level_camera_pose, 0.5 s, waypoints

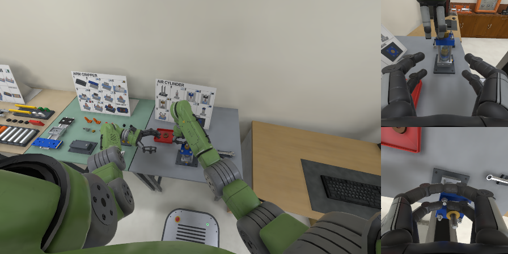R -39 691 403, 0 100 -1, 99 0 10, 0, tips 19 -7 129, 18 4 130, -18 11 131, -18 -12 131. L -192 683 387, 96 26 -14, -14 0 -99, 72, tips 18 44 147, 18 -44 147, -18 -43 147, -18 44 146. Base. Camera 843, 0 81 59, 100 0 0
R490673351500600499599500510000t500500500i500500500m500500500r500500500 L452671347596526486486500401072t500500500i500500500m500500500r500500500 B500500500

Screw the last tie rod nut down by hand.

R491673351500600500600500493000t499501498i500497496m500492495r500508495 Lr500500501
